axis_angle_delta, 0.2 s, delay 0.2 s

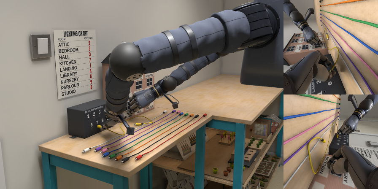R 658 -23 823, 79 9 -61, -10 99 1, 0, tips 13 43 124, 17 50 125, 6 45 63, -10 43 56, -22 42 51. L 621 193 815, 77 4 -64, -5 100 0, 1, tips 15 -35 124, 16 -59 125, 6 -44 75, -10 -40 66, -21 -40 59. Base. Camera -183 1057 1199, 57 -79 -21, -81 -58 -1

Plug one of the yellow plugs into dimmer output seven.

right position: 0.0 0.0 0.0; thumb: 0.5 2.4 -1.1; index: 0.4 -2.5 -1.3; middle: 0.0 -0.1 0.0; ring: 0.0 0.0 0.0; little: 0.1 0.0 0.1
left position: 0.1 -0.2 -0.1; rotation: -0.61 0.79 0.07 0.4; gripper: 0.0; thumb: 0.0 -0.3 -0.1; index: 0.0 0.2 -0.1; middle: 0.0 0.0 -0.1; ring: 0.0 0.0 0.0; little: 0.0 0.0 -0.1
base: 0.0 0.0 0.0
